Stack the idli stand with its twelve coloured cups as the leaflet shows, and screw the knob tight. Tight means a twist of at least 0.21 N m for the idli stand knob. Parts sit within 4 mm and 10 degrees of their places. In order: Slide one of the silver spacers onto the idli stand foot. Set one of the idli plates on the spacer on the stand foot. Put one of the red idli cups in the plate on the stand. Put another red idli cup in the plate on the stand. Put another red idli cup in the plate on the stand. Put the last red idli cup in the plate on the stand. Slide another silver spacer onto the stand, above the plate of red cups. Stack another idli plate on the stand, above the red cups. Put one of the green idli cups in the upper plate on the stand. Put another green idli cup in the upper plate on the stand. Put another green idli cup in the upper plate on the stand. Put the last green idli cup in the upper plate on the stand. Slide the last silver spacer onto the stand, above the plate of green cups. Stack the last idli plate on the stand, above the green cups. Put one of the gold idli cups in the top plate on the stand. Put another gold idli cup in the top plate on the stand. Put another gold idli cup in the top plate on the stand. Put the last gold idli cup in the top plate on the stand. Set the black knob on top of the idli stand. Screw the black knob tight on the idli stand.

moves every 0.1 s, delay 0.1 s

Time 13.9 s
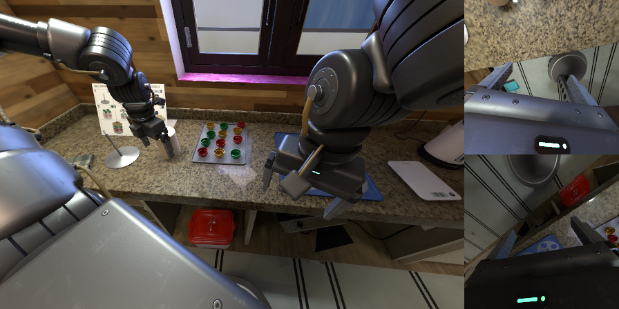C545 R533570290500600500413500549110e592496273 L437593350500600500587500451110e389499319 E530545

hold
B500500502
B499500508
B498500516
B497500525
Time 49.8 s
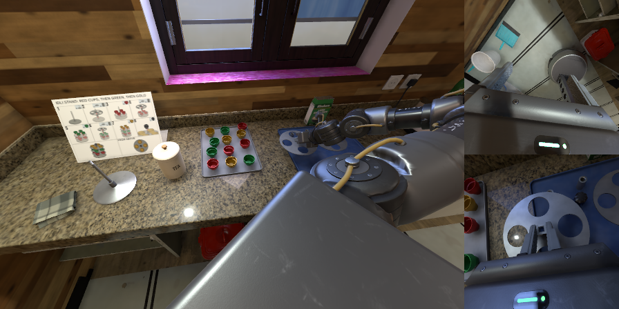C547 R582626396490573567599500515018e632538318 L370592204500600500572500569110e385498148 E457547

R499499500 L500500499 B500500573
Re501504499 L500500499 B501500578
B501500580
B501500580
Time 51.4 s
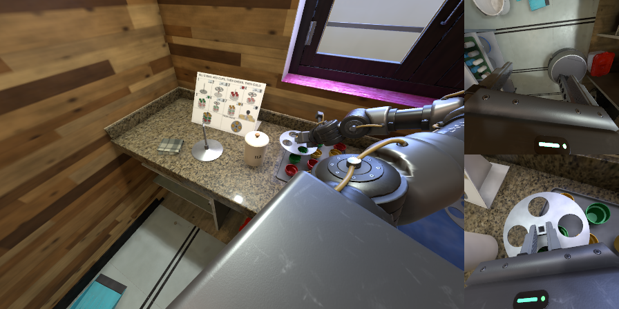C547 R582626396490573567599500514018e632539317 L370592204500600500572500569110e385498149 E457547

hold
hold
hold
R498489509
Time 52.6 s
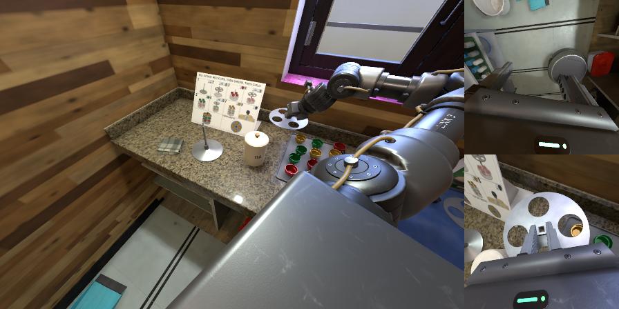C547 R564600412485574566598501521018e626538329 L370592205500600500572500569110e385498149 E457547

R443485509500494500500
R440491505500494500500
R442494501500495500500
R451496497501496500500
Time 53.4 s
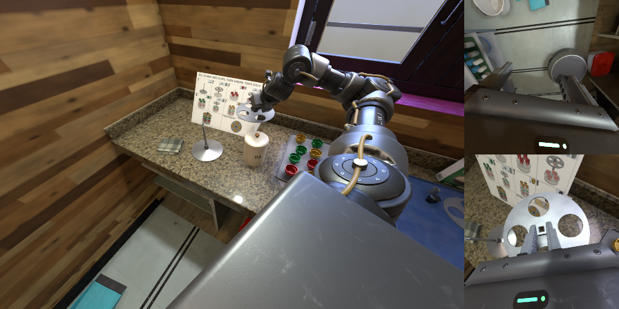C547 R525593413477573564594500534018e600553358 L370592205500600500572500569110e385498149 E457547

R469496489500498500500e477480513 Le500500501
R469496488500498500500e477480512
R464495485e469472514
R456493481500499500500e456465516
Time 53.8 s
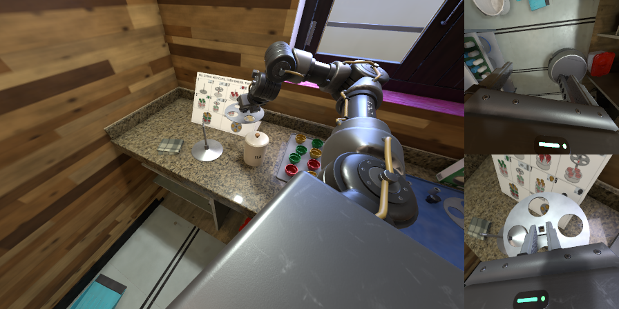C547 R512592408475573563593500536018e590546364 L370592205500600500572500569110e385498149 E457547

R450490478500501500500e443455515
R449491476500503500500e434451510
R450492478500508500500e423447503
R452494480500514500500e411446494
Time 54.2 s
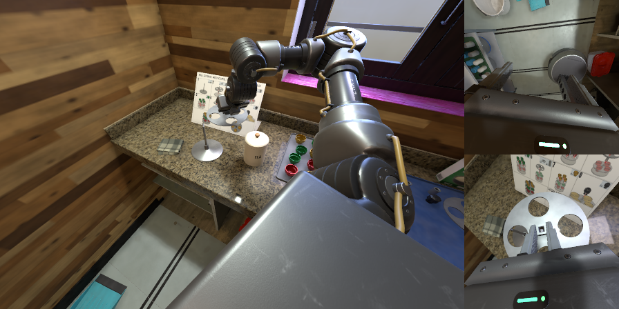C547 R492589399477573564594501533018e568529369 L370592204500600500572500569110e385498149 E457547

R459497485500518500500e411454486
R466501488500519500500e417466480
R473507489500520500500e426477477
R476511489500520500500e431485474
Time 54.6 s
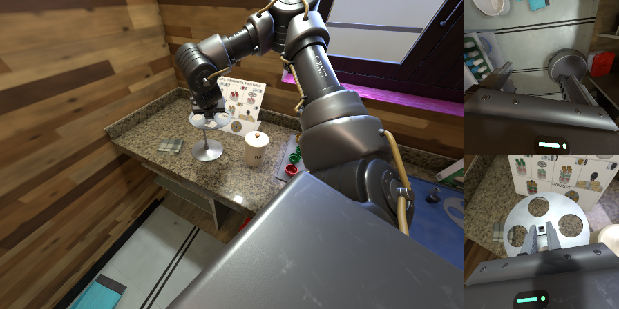C547 R476589394494573568600500509018e534510365 L370592205500600500572500569110e385498149 E457547

R477515488500519500500e434491471
R477518487500519500500e437497470
R478517487500516500500e445501471
R479514488500511500500e457504475
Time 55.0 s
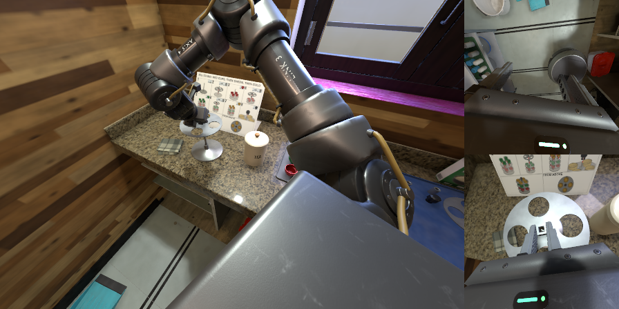C547 R467595389513573567598500481018e506506353 L370592205500600500572500569110e385498149 E457547

R485510492500505500500e474504484
Re489501493
hold
hold
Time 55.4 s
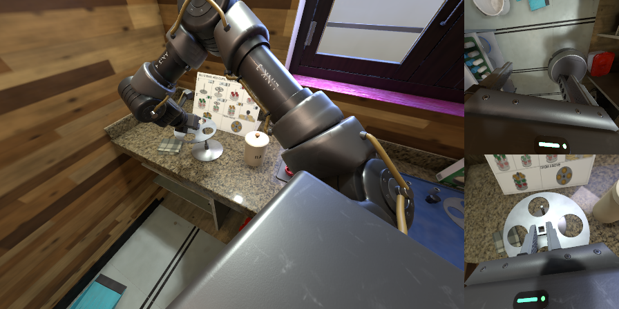C547 R462599386518573566597500474018e494508346 L370592205500600500572500569110e385498149 E457547

hold
R503499509
R506500520
R511501531500501500500
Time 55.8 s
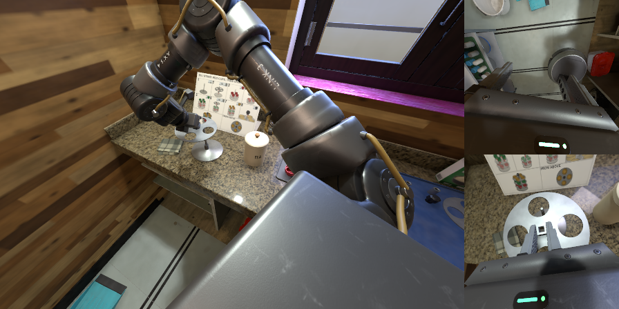C547 R463599389517573566597500474018e494508346 L370593205500600500572500569110e385498149 E457547

R513502534
R511503527
R506503514
R502501505
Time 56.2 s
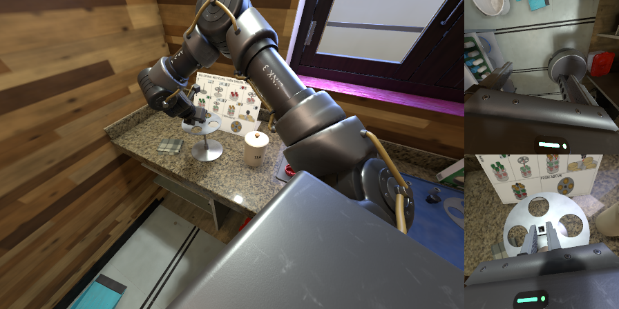C547 R467600400518574565596500474018e499510351 L370592204500600500572500569110e385498148 E457547

hold
hold
hold
hold
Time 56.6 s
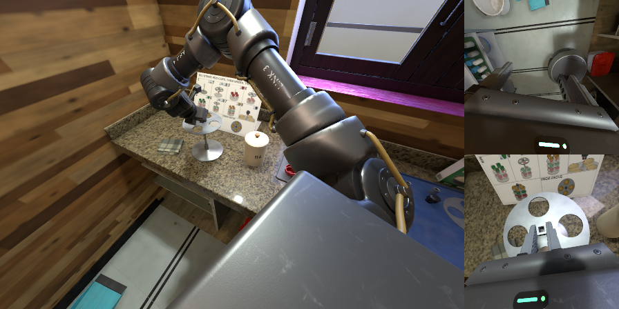C547 R467600401518573566596500474018e500511352 L370592205500600500572500569110e385498149 E457547

R500499499
R500499498
R501501498
R501503499
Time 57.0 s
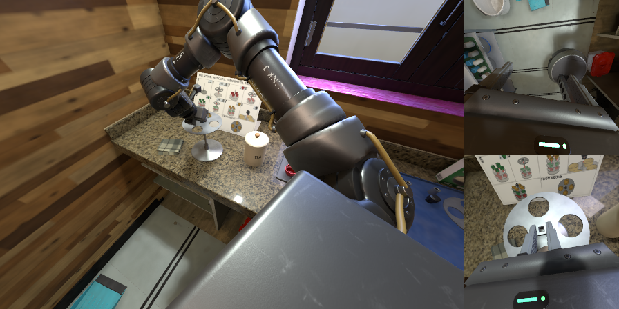C547 R467600400518573566596500474018e500511352 L370592205500600500572500569110e385498149 E457547

R501503499
hold
R500503499
R500505499
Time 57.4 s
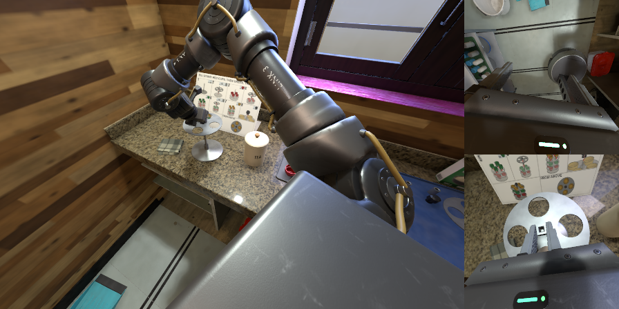C547 R467602400518573566596500474018e500511352 L370592204500600500572500569110e385498149 E457547

hold
hold
R500499499
R500497499
R500496500
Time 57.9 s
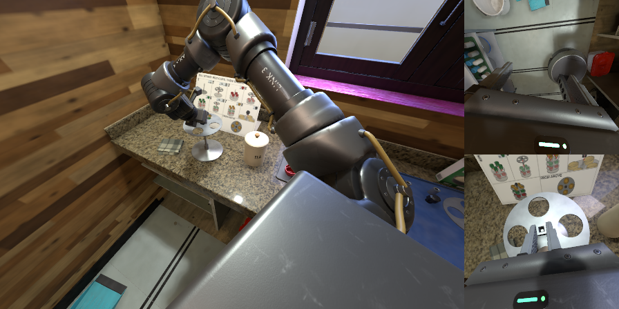C547 R467602400518573566596500474018e499512352 L370592205500600500572500569110e385498149 E457547

R500497501
R500500501
R500502500
R500502500
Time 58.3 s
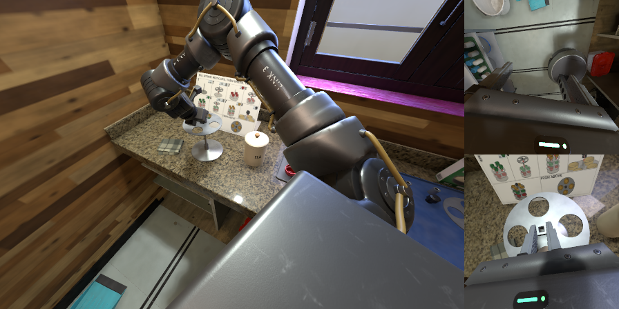C547 R467602401518573566596500474018e500511353 L370592205500600500572500569110e385498149 E457547

hold
R500502500
R500504500
hold
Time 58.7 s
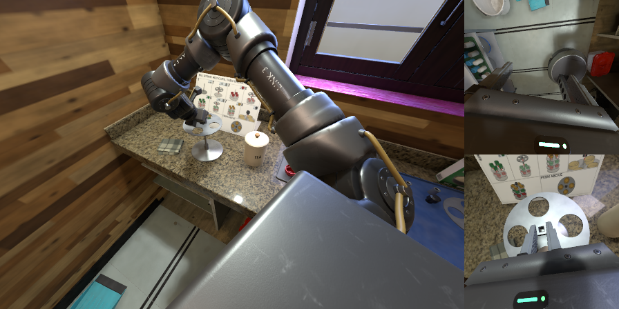C547 R467602401518573566596500474018e500512353 L370592205500600500572500569110e385498149 E457547

R500501500
hold
hold
R500502499
R500506499
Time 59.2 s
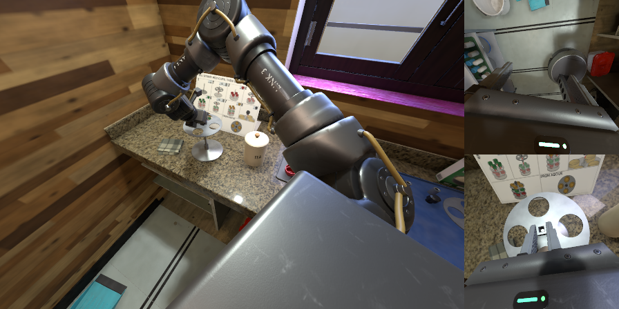C547 R467604401518573566596500474018e499513353 L370592205500600500572500569110e385498149 E457547

R500511499
R500516499
R500525499e498523509
R499533499e497529510
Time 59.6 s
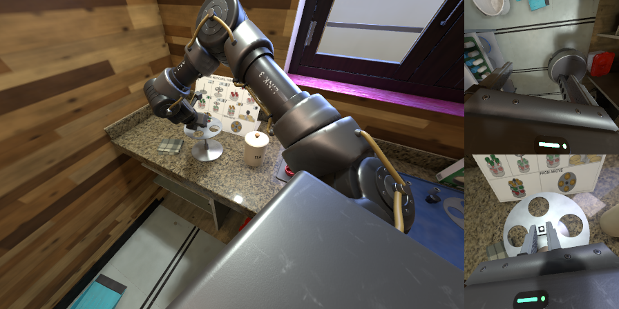C547 R467608400518573566596500474018e498516354 L370592205500600500572500569110e385498149 E457547

R500540499e493531507
R500541499
R500539499e497534508
R501536498e499534508
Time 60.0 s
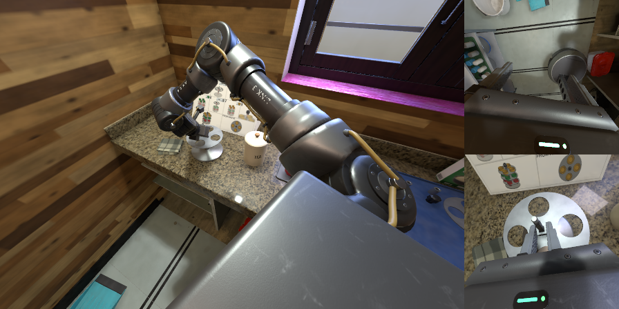C547 R467623400518573566596500474018e495528357 L370592204500600500572500569110e385498149 E457547

R501528498
R500518498
hold
R500501499
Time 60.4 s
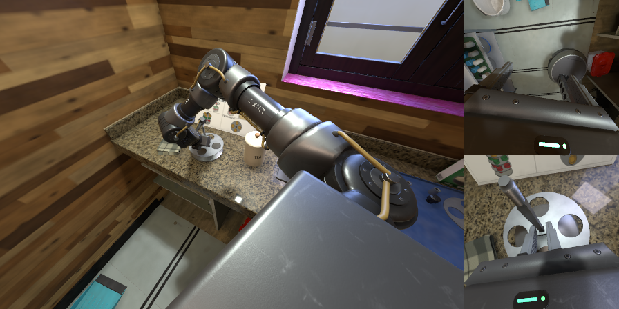C547 R467635400518573566596500474018e494539358 L370592204500600500572500569110e385498149 E457547

R500500499
hold
hold
R500500499499500500517
hold
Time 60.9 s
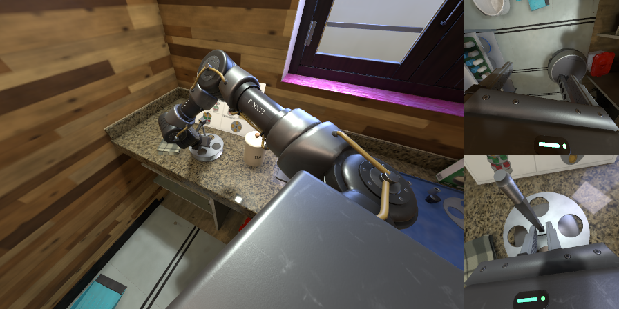C547 R467635400518573566596500474018e494540359 L370592205500600500572500569110e385498149 E457547

hold
R500500499
hold
hold
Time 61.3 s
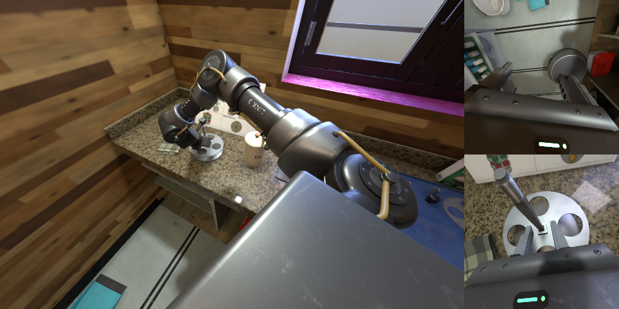C547 R467635400518574565597500474035e494540359 L370592205500600500572500569110e385498149 E457547

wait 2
R498490491500500500528
R496479482
R495469477500496501500
R497464476499493501500
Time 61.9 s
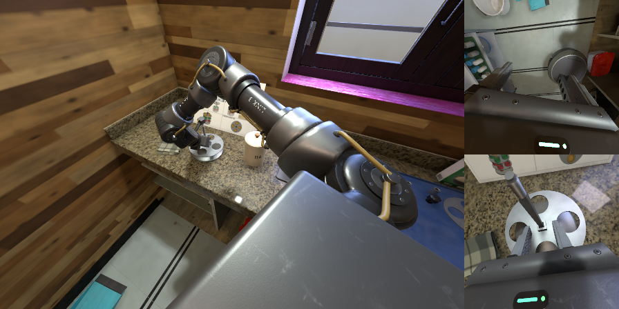C547 R466632396518574565597500474050e494536358 L370592204500600500572500569110e385498149 E457547

R503456479498488500500
R511452483497484500500e535453503
R520455489496481500500e550454507
R527462494496480500500
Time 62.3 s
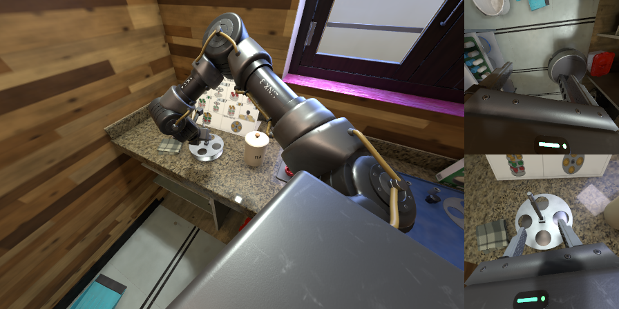C547 R467614388506575566599500490063e502520358 L370592205500600500572500569110e385498149 E457547

R536470501496480500500
R543478505496480499500
R550485508496480499500
R553489509497480499500e611522509
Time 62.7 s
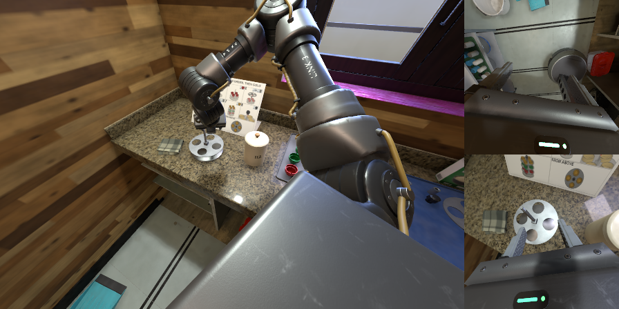C547 R481601387489579561598500518063e532509364 L370592205500600500572500569110e385498149 E457547

R555493508498481500500e614539501
R555496506499480500500e612555490
R553498501500480500500e602561478
R552500495500480500500
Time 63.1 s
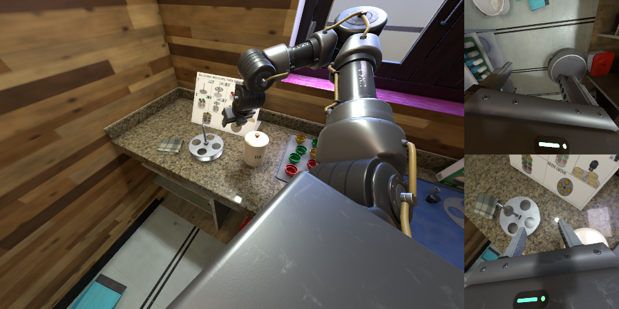C547 R503598390473580553589501545063e578523365 L370592205500600500572500569110e385498149 E457547

R549499489501480500500
R546500485502480501500
R546500481502480502500e550567450
R548499478501480502500e544556445
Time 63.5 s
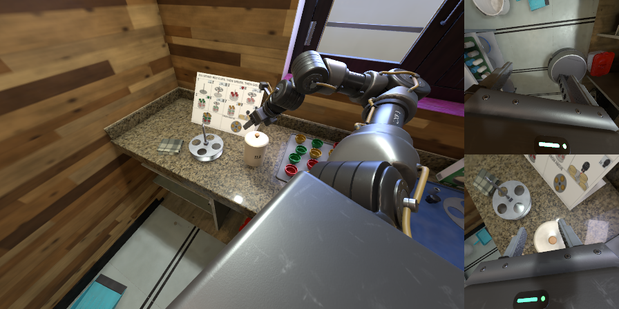C547 R523597387458579544573500568063e610551349 L370592205500600500572500569110e385498149 E457547

R552498475501481501500e537538443
R552496474500483500500e532520445
R554496476499485498500e527503450
R555498480498488495500e523488457
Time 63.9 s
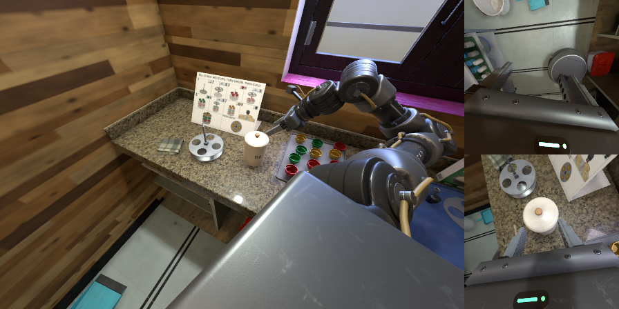C547 R544596377446577532552501585063e627569326 L369592205500600500572500569110e385498149 E457547

R557505486496491493500e520475462
R556513491495493491500e516466469
R553524496495494489500e512459476
R546534499495496488500e507459485
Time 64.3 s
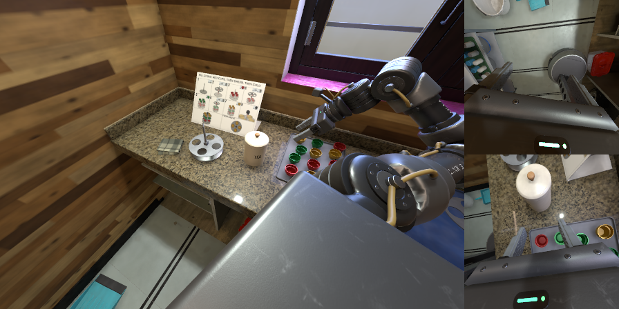C547 R567598371448583522539500592063e635561310 L370592205500600500572500569110e385498149 E457547

R538544501496497489500e502465493
R531550502497497491500e500480500
R528552501497497492500e498496506
R525551501498497492500
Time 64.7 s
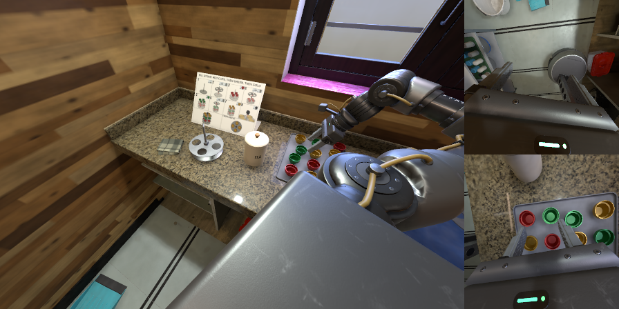C547 R583614371460591514534500594063e637548306 L370592205500600500572500569110e385498149 E457547

R520542500498497494500
R515531498499497496500
R508516498
R503505499
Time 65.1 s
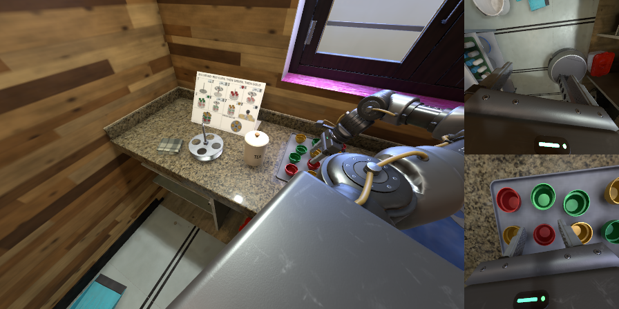C547 R592632371467594509529501596063e636549309 L370591204500600500572500569110e385498149 E457547

hold
hold
hold
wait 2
R499499500
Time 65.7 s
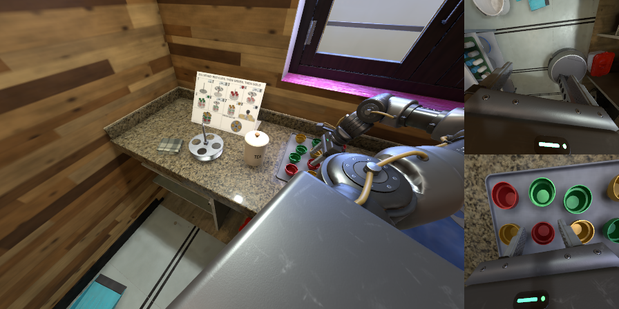C547 R593633371468594510529500596063e636549309 L370591205500600500572500569110e385498149 E457547

hold
R499500500
hold
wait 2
R506503497
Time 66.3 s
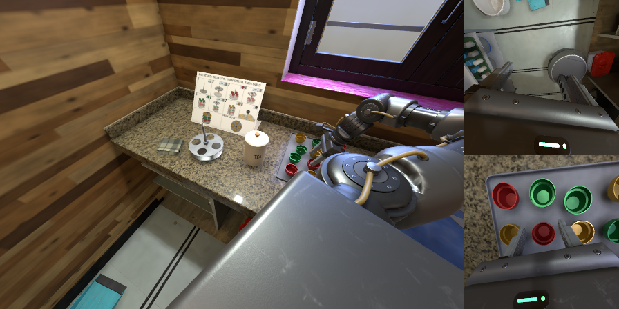C547 R593633371468594510529500596063e636549309 L370591205500600500572500569110e385498149 E457547

R511508495
R511513495
R506515496e501506498
R502513498e499508499
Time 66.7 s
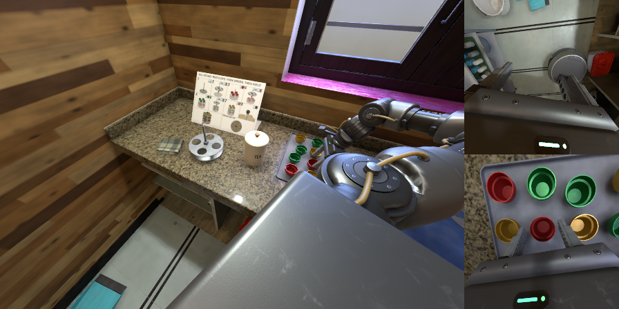C547 R596637369467594510529500596063e637549308 L370592205500600500572500569110e385498149 E457547

R500510500
R500506500
hold
hold
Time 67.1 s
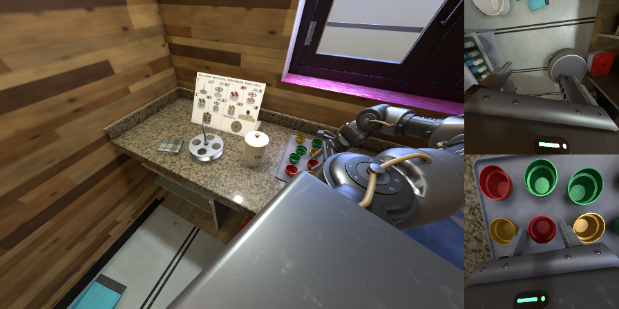C547 R596641369468594510529500596063e637552308 L370592205500600500572500569110e385498149 E457547

R500500500500500500460
R500500500500500500460
R500500500500500500460
R500500500500500500490
R500500500500500500490
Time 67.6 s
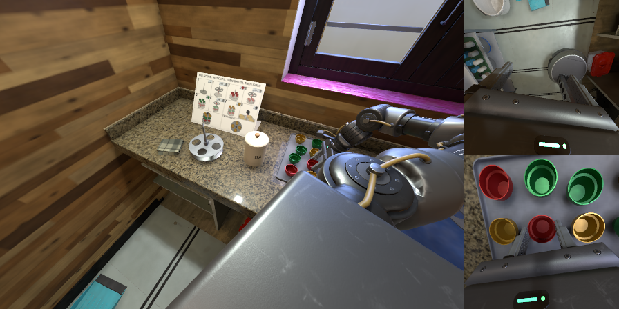C547 R596641369468594510529500596051e637552308 L370592205500600500572500569110e385498149 E457547

R500500500500500500490
R500500500500500500490
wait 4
R500487500
R499473500
R497468502500500502500
R492472505501500504500
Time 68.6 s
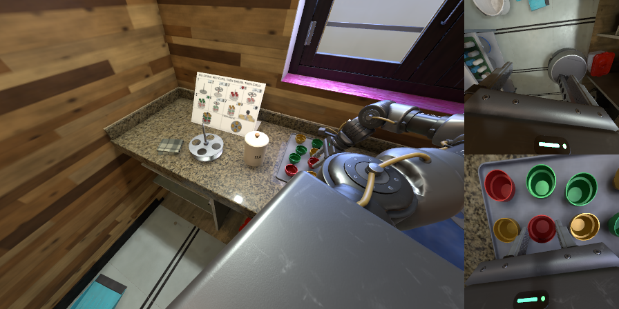C547 R596636369468594510529500596051e637550307 L370592204500600500572500569110e385498149 E457547

R486478510501499505500e500501503
R483485513502499506500
R487492510501500505500
hold
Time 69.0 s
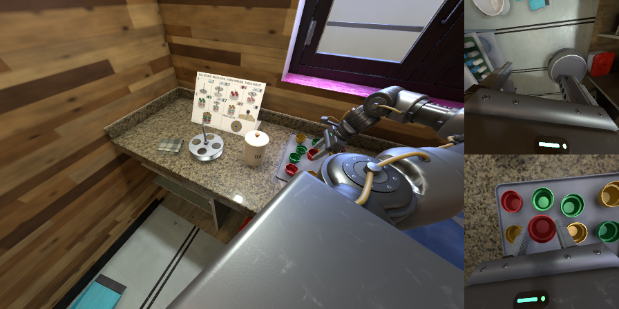C547 R591625373461592511528500596051e637548307 L370591205500600500572500569110e385498149 E457547

hold
hold
R500500500
hold
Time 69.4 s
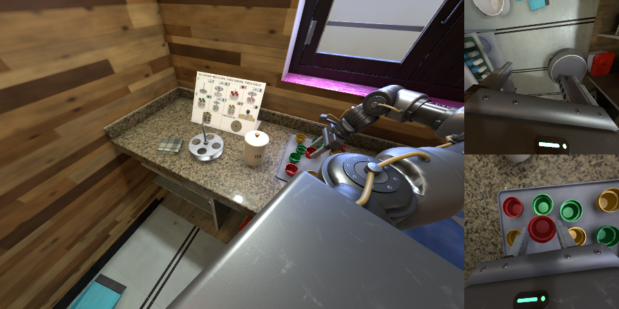C547 R590625373460591512529501596051e637548308 L370591205500600500572500569110e385498149 E457547

hold
R500501500
hold
hold
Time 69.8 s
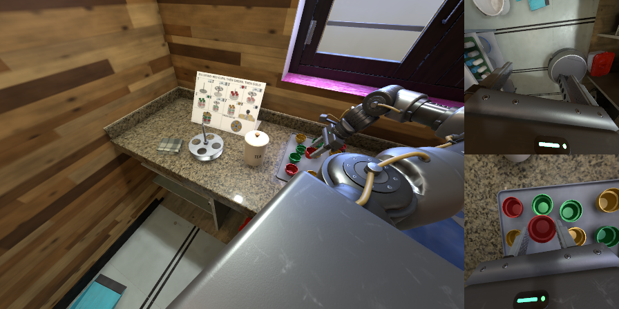C547 R590625374460591512529501596051e636549308 L370591205500600500572500569110e385498149 E457547

hold
R491492508502500504500
R480484516503500509500
R469475524504500513500
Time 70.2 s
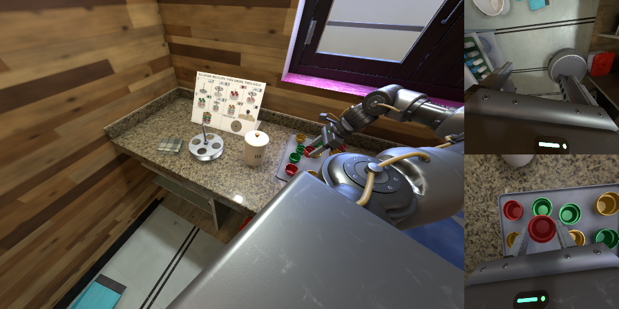C547 R587623376456589513529500596051e636549308 L370591205500600500572500569110e385498149 E457547

R463469528505500515500e496511513
R462464529505500516500e496512515
R463461527505500516500
R462461525505499514500
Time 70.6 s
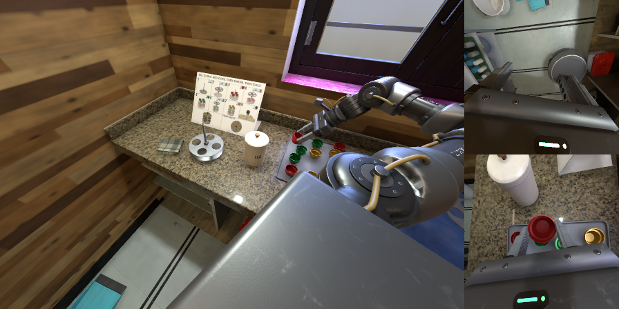C547 R573611386439577518529500596051e635553313 L370592205500600500572500569110e385498149 E457547

R461462523504498513500
R458465523503496511500
R457470522502495508500
R454476522502493505500e479500537
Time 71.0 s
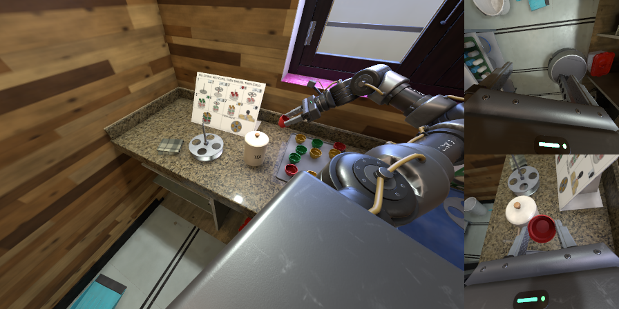C547 R556596396426565519525500597051e631554322 L370592205500600500572500569110e385498149 E457547

R451481520501492502500
R448488518500491500500
R448496516499491497500
R449502514500491495500
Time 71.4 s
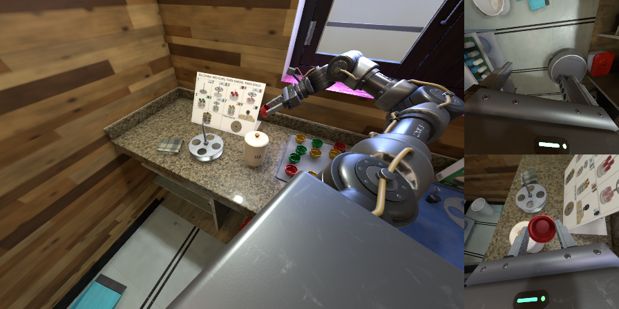C547 R536589404423563510513501599051e621552338 L370592205500600500572500569110e385498149 E457547

R448506513500490494500
R449511512500490493500
R448514512500490491500
R449519510501491489500
